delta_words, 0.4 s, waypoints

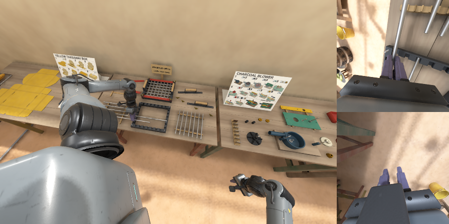R 414 831 -39, 0 100 0, 37 -1 -93, 24. L -283 807 402, -8 90 -42, 16 43 89, 9. Base. Head 68 60. Camera 1706, 0 87 50, 100 0 0

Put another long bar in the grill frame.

R right 0 L right 111 down 4 near 25 tipnear 13 tipleft 2 close 9 B500500500
